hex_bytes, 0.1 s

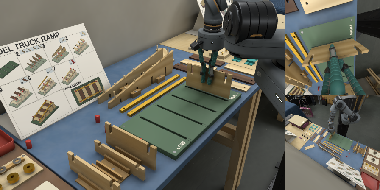R 256 510 1006, 2 100 -1, 99 -2 -16, 15. Base. Camera 572, 0 50 87, 100 0 0

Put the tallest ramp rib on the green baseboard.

7FC7F380C800800800FFE800800800
